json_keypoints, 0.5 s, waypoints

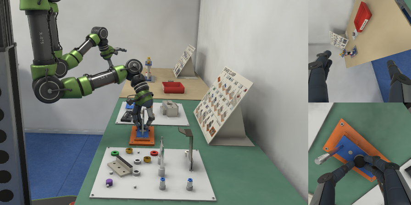R 460 -211 853, 0 0 -100, -50 86 0, 21, tips 0 -20 145, 12 18 146, -12 17 146. L 468 491 1025, 71 50 -50, -41 -28 -87, 126, tips 0 75 145, 12 -74 147, -12 -74 147. Base. Camera 188 -1301 1282, 27 92 -28, 96 -27 4
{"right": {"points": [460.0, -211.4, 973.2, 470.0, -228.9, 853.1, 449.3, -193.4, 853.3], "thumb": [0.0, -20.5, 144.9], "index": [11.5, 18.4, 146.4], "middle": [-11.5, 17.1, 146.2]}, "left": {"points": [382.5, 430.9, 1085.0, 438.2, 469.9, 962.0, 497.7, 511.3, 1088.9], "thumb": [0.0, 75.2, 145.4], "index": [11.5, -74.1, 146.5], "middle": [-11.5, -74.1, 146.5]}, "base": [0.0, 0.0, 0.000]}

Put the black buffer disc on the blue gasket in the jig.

{"right": {"points": [460.5, -210.3, 964.5, 467.5, -221.8, 844.6, 454.5, -199.1, 844.5], "thumb": [0.0, -12.5, 142.4], "index": [11.5, 11.5, 144.4], "middle": [-11.5, 11.7, 144.6]}, "left": {"points": [382.5, 430.8, 1085.1, 438.1, 469.9, 962.1, 497.7, 511.2, 1089.0]}}
